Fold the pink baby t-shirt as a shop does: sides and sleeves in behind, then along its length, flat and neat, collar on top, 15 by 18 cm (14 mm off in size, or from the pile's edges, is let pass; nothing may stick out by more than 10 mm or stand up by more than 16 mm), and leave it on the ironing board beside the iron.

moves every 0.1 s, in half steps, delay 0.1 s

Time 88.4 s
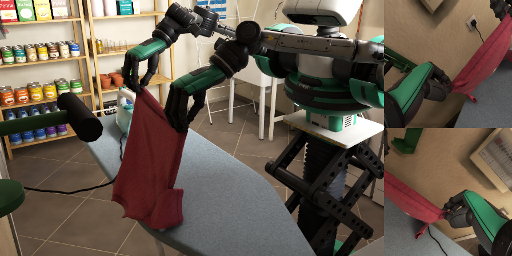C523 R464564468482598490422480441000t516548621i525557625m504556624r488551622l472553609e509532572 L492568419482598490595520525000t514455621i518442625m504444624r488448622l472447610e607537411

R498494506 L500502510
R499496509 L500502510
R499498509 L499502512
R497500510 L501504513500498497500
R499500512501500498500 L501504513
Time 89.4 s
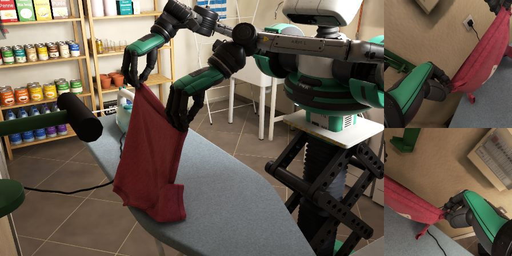C523 R463562473483598490422481440000t516548621i525557625m504556624r488551622l472553609e509532577 L493571426483598490595519526000t514455621i518442625m504444624r488448622l472447610e606536412

R499502522501500498500 L500506517502500497500
R501502520501500498500 L502506518
R499500512501500498500 L501504513
R499500504
Re503492500
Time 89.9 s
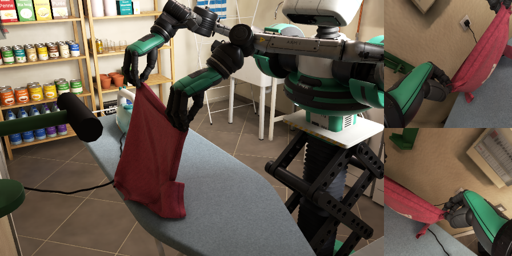C523 R463563478485598491422482440000t516548621i525557625m504556624r488551622l472553609e509533580 L493572430485598491595517526000t514455621i518442625m504444624r488448622l472447610e604536413

hold
hold
hold
hold
hold
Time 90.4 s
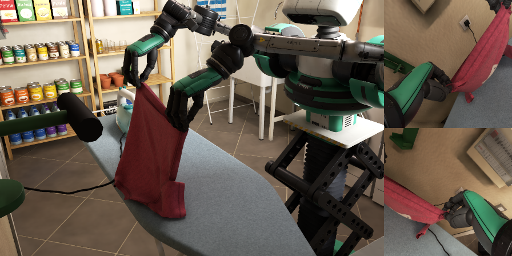C523 R463563478485598491422483440000t516548621i525557625m504556624r488551622l472553609e509532580 L493572430485598491595517526000t514455621i518442625m504444624r488448622l472447610e604536413

R499498502
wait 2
R500500500
hold
R502500501 L502502501
R502500504501500498500 L504506505501502498500
R504502505501498498500 L507510507
R504504505501498498500 L506512509
R507504505501498498500 L507516510500500497500
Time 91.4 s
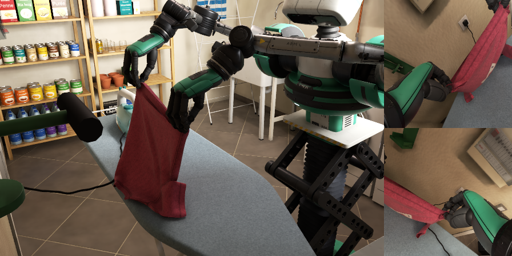C523 R463563479486599492422483440000t516548621i525557625m504556624r488551622l472553609e509533581 L493574431485599492595516525000t514455621i518442625m504444624r488448622l472447610e604537413

R507504505502498497500 L507518510501502496500
R505506506 L509518511502502497500
R505506506502498497500 L509518511502502497500
R507506507502498497500 L508518513e503498500
R505504506 L508518513502502497500
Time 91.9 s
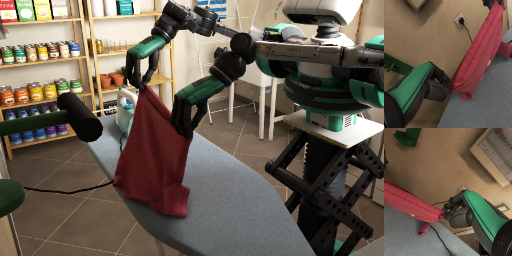C523 R465565480488599493423486438000t516548621i525557625m504556624r488551622l472553609e509533582 L495579434488599493596513524000t514455621i518442625m504444624r488448622l472447610e605538412

R505504506501498498500 L508516513
R505504506502498497500 L507516510501502496500
R505504503 L507514507
R505504503501500498500 L505512506
L504508505501500498500
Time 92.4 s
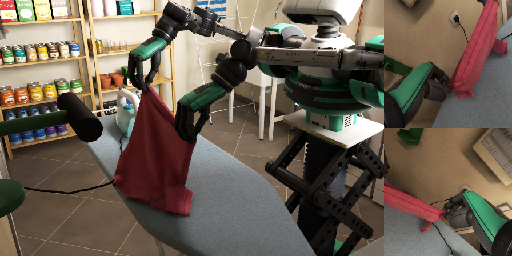C523 R466567481490599494423489437000t516548621i525557625m504556624r488551622l472553609e509534583 L497583437491599494597511523000t514455621i518442625m504444624r488448622l472447610e605538412

L502504504
hold
hold
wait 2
R506500495501498498500 L510500497
R509500487 L517500493500502500500
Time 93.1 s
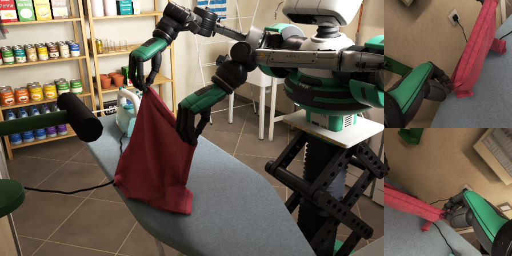C523 R466567482491599495423489437000t516548621i525557625m504556624r488551622l472553609e509534583 L498584438491599495597510523000t514455621i518442625m504444624r488448622l472447610e604539412

R512502484501498498500 L520500489
R513502485 L519500491501502498500
R512504486501498498500 L520500492
R513504489 L519502494501502498500
R513504489 L519502494
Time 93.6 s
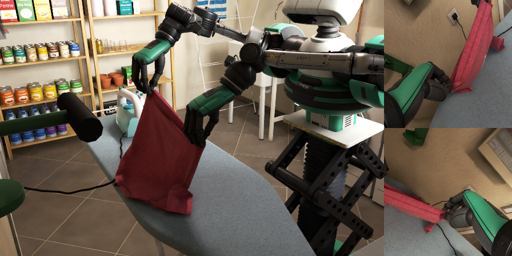C523 R470568478493600496424492435000t516548621i525557625m504556624r488551622l472553609e508534580 L503585436492600495597509521000t514455621i518442625m504444624r488448622l472447610e609540410

R514506490501498498500 L519502494501502498500
R514508490 L521502495
R513508492501498498500 L519504494501500498500
R515508493 L521504495500502497500
R513508495501498498500 L521504495500502497500
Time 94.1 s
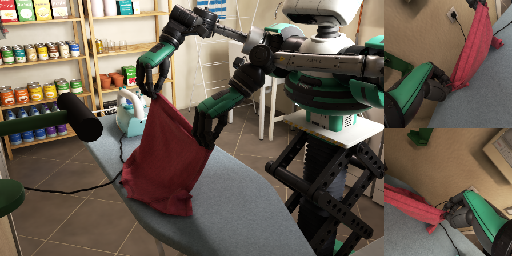C523 R473570475494600497425493434000t516548621i525557625m504556624r488551622l472553609e508534578 L508586434493600496598508520000t514455621i518442625m504444624r488448622l472447610e614541408

R513510495 L521504495501502498500
R514514498501498498500 L520506497
R517518500501498498500 L520508497501502498500e520498497
R519520501501498498500e501498506 L521512498502502497500
R520522502501498498500 L521512498
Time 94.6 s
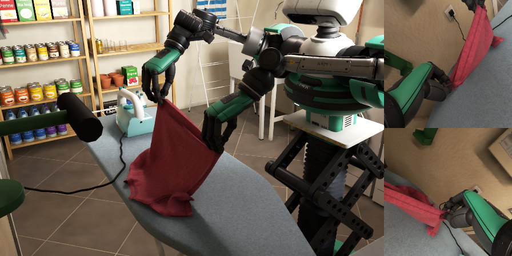C523 R477574474495600497426495433000t516548621i525557625m504556624r488551622l472553609e508535578 L513588433494600497598506518000t514455621i518442625m504444624r488448622l472447610e619542407

R525522503 L521512498500502497500
R525530506501498498500 L521516498500502497500
R524530507501498498500 L521516498501502498500
R524532507 L523518499501502498500
R524530507501498498500 L520516499501502498500
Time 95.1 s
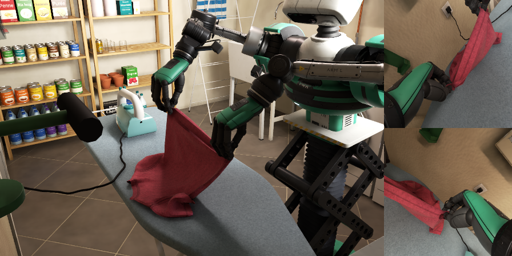C523 R484582476496600498427496432000t516548621i525557625m504556624r488551622l472553609e508536580 L519592433496600498598504517000t514455621i518442625m504444624r488448622l472447610e624544406

R517518504 L513510499
L504502501
hold
hold
hold
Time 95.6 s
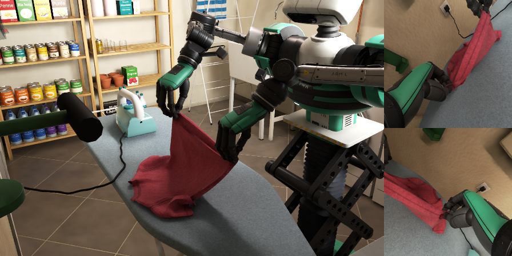C523 R486585476497600499428497431000t516548621i525557625m504556624r488551622l472553609e507537581 L521594433496600498599504516000t514455621i518442625m504444624r488448622l472447610e627545405

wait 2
R510510514501498498500 L504504508501502498500
R520522527501496498500 L508508516
R524526532500496497500 L512510521500504497500
R524526532501496496500e504508530 L512510521501504496500
R525526530502496497500e505506528 L512512521502504497500
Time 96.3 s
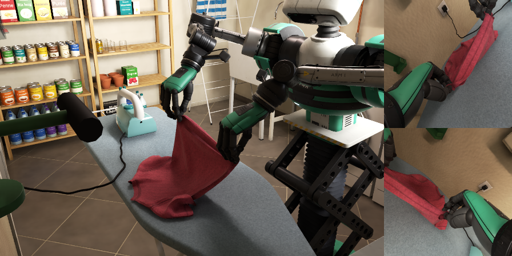C523 R490589481498600499429498430000t516548621i525557625m504556624r488551622l472553609e507539586 L523595435498600499599502514000t514455621i518442625m504444624r488448622l472447610e627545405

R525526527501496498500e505508528 L513514519501504498500
R523526526501496498500 L513514516501504498500
R521524525 L512512518501504498500
R521528525501498498500 L513514519
R521528525501496498500 L515516520501504498500
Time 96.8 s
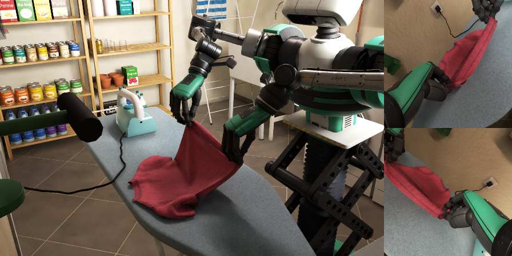C523 R496596488500600500431499427000t516548621i525557625m504556624r488551622l472553609e508542593 L526599440500600500599500511000t514455621i518442625m504444624r488448622l472447610e627547405

R523528523 L516518519
R523528523 L514520518500504500500
R521528522500498500500 L516520519500504500500
R521530522 L518522520500504500500e506498499
R521530522501498498500 L519524518500504500500e503500502
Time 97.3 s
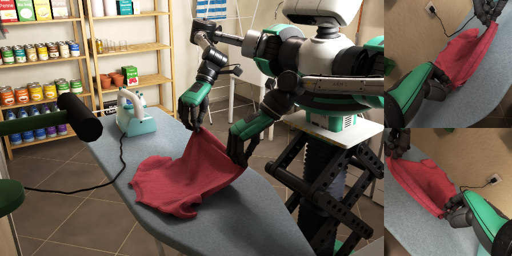C523 R502604495500600500433500426000t516548621i525557625m504556624r488551622l472553609e510546599 L530604446500600500600500507000t514455621i518442625m504444624r488448622l472447610e628549404

R521530519 L518524520500504500500
R519530518500498500500 L517526517500504500500
R520528517 L518524516500504500500
R520524517500498500500 L518522516
R520522514 L518520516500504500500
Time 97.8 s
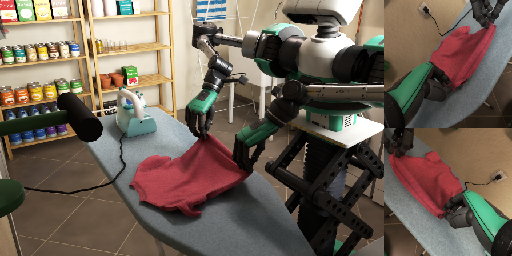C523 R507612500500600500434500425000t516548621i525557625m504556624r488551622l472553609e511549603 L534611450500600500600500504000t514455621i518442625m504444624r488448622l472447610e630550404

R520522514500498500500 L516518512
R518520513 L516518512500502500500
R516516512500498500500 L516516512500502500500
R516516512e503500510 L515514510500504500500
R516516512500498500500 L515514510
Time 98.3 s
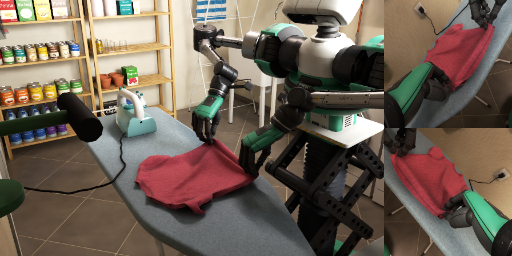C523 R512617504500600500436500423000t516548621i525557625m504556624r488551622l472553609e512552606 L539616454500600500600500501000t514455621i518442625m504444624r488448622l472447610e631553404

R516514509500496500500 L516514509
R514514508 L516514509500502500500
R514512508500498500500 L513512506
L507508505
R503502502 L503502502
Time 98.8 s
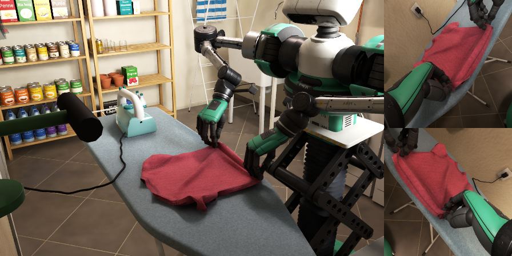C523 R516621506500600500437500422000t516548621i525557625m504556624r488551622l472553609e512553608 L543620456500600500600500499000t514455621i518442625m504444624r488448622l472447610e633555404

hold
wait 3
Rt503522488i495482493m501492497 L500500500t505476487i502519492m501507497l500499500
R500500500t501509496i495490496m501496499r500503500l500503500 L500502500t503489495i502511496m501503499r500496500l500496500
R500502500t500491502i497501499m500503501r500508500l501507500 Lt501507501i502500499m500496500r500492500l500491500
R500502500503498500500t500488503i498501500m500502501r500507500l500506500 L502502501t499510503i500498500m500497501l500493500
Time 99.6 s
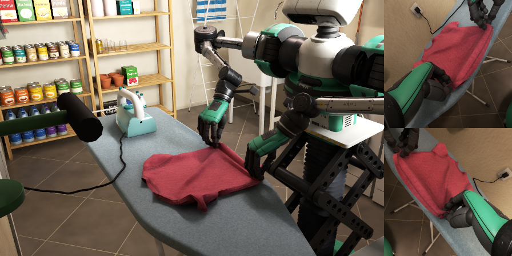C523 R516622506500600500437500422000t515547621i523557626m504556625r488552622l472554609e513554608 L543620456500600500600500499000t516455622i521442625m504444624r488447622l472445610e633555404

Rt500481503i499507500m500508500r500509500l499509500 Lt499517503i500492500m500491501r500491500l500492500
R500500500500500500500t500485502i499508500r500508500l500508500 Lt500513502m500493501r500493500l500494500
Rt500492501i500506500 L501500498t500506500i500495500m500496500
Rt500499500i500502500 Li500499500
Lt500499500
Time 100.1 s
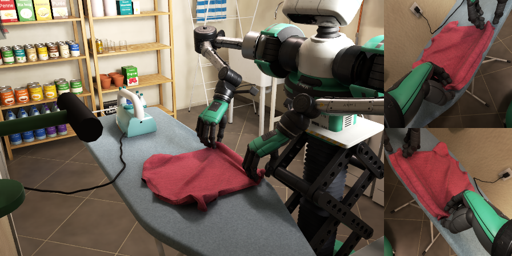C523 R516622506500600501438501422022t515528625i521565625m504565625r488565621l472566609e512554608 L543621456500600500600500499022t515472624i521435625m504435625r488435622l472434610e633555404

Rt500499499i500501500m500502500r500502500l500502500 Lt500502500i500498500m500497500r500497500l500497500
Rt500498500i500502500m500503500r500503500l500503500
Ri500502500r500502500l500503500
Lt500501500
R502498501t500498500i500502500m500502500r500502500l500503500 Lt500503500i500497500m500498500r500497500l500497500
Rt500497500i500503500m500503500r500503500l500503500 Lm500497500l500496500
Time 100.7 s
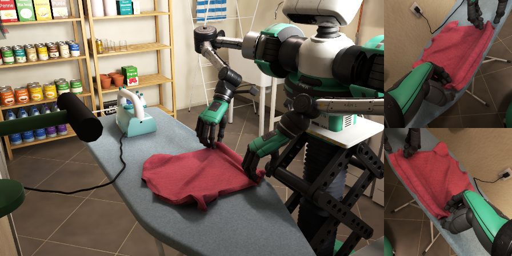C523 R516622506500600501438501422026t515526625i521567625m504568625r488568622l472570609e512554608 L543621456500600500600500499026t515474624i521433625m504432625r488432622l472430610e634555404

L502498501t500503500i500497500
hold
Rt500498500i500502500m500501500r500502500l500502500 Lt500503500i500497500m500498500r500498500l501498500
Rt500497500i500503500m500502500r500503500l500503500 Lm500498500r500497500l501498500
Rm500502500 Lm500498500r500498500
R502498501r500501500
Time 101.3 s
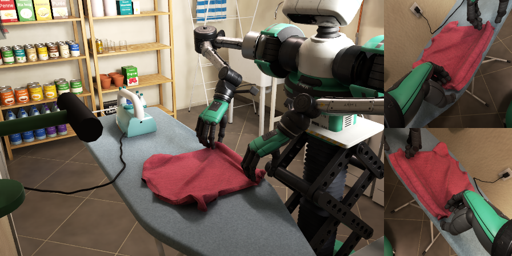C523 R516622507500600501438501422034t514522625i521572625m504571625r488572622l472574609e512554608 L543621457500600500600500499035t514478624i521428625m504428625r488427622l473426610e634555404

Rt501498500i500502500m500502500r500501500l500502500 Lt501503500i500498500m500497500r500498500l500497500
Rt501497500i500502500m500502500r500502500l500502500 L503498500
Rm500502500
Rt500499500 Lt500501500
Rt500499500i500501500m500502500r500502500l500502500 Lt500501500i500498500m500499500r500498500l500499499
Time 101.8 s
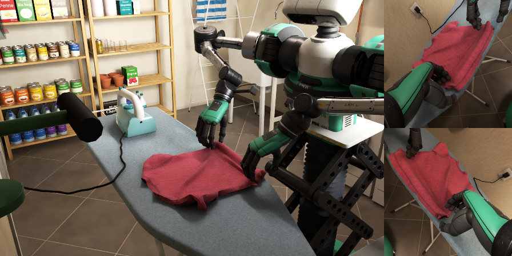C523 R517622507500600501438501422041t515519625i521575626m504575625r487576622l472577609e513554608 L544621456500600500600500499041t515481624i521425625m504425625r488425622l473422610e634555404

Rt500499500 Lt500501500
R500496503t500498500i500502500 L500498500t500502500m500499500l500498500
R499492502 L500494500500502500500m500499500
R500488500500498500500m500501500r500501500l500501500 L500488500i500499500m500499500r500499500
R498482499500496500500 L500482497
R497476500500496500500t500499500i500501500 L498476496500502500500t500501500m500499500
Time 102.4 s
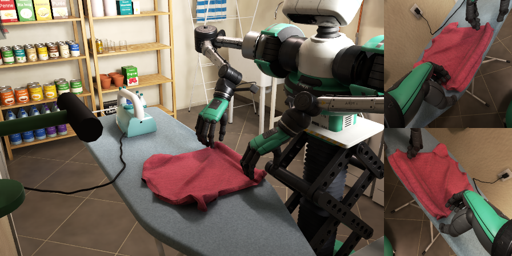C523 R517620507500600501439501421045t515517625i521577626m504577625r487577622l472579609e513553609 L544619456500600500600500498045t515483624i521423625m504423625r488423622l473420609e634555404

R496472499500496500500 L497470498
R496470499500494500500 L495468497500502500500
R493470500500494500500 L496470495500504500500
R491470499500494500500 L493472493500504500500e504484501
R485472497500492500500 L490472490500504500500
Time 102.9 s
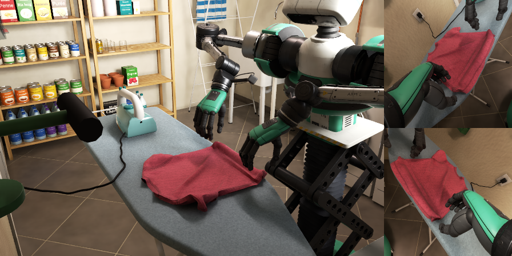C523 R515612507500600500442501418046t515516625i521578626m504577625r487578622l472580609e514551611 L543611455500600500600500496046t515484624i521423625m504422625r488422622l473420609e636553404

R479472495500490500500 L483472486500506500500
R470472491500488500500 L475472477500508500500
R460470484500488500500 L465470470500508500500
R451470482500486500500 L458470465500510500500
R445470481500486500500 L455472460500510500500
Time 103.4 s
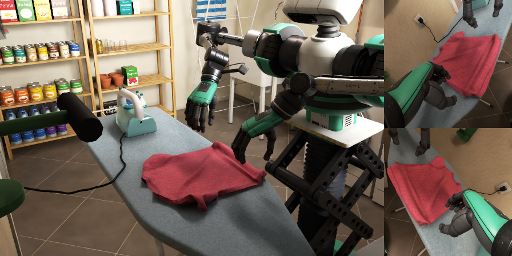C523 R507605504500600501451501413046t515516625i521578626m504577625r487578622l472580609e515549611 L536603449500600500599500489046t515484624i521423625m504422625r488422622l473420609e635549404

R442474481499486502500 L451476458500510500500
R443478479499486502500 L450478457500510500500
R445484481500486500500e492486477 L453484459500510500500e470490501
R447490482500488500500 L456490462500510500500e469492502
R448494483499488502500 L461494462499510502500e473496503
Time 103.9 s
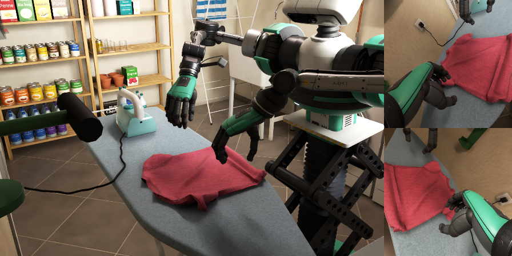C523 R492599498500600501463501407046t515516625i521578626m504577625r487578622l472580609e513546606 L523598438501600500598499480046t515484624i521423625m504422625r488422622l473420609e627547405

R452498485500490500500 L462498463499508502500
R454496485500490500500 L463498466499506502500
R454500485499490502500 L464500467500508500500
R454500485499490502500 L464500467500508500500
R453500486500492500500 L463500466500506500500
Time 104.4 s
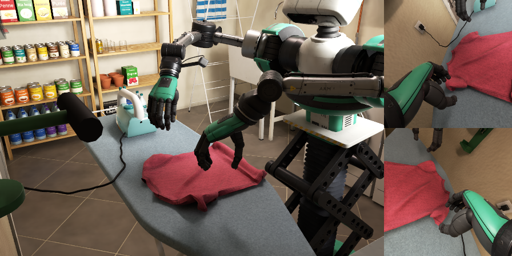C523 R479599494500600501473501404046t515516625i521578626m504577625r487578622l472580609e509547599 L513597429501600500596499472046t515484624i521423625m504422625r488422622l473420609e619547406

R452498485500492500500 L463500466500506503500
R453500486499492502500 L466500466499508502500
R454500485499492502500e490502466 L466500466499508502500
R456498486500492500500 L468500470500506500500
R471498492 L479498481
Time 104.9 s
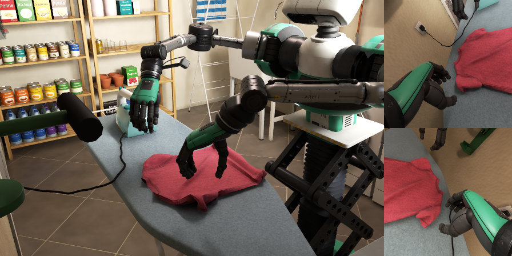C523 R467599490500600501481501402046t515516625i521578626m504577625r487578622l472580609e506549590 L503597420500600500594500465046t515484624i521423625m504422625r488422622l473420609e610550407

Le493496503
hold
hold
hold
hold
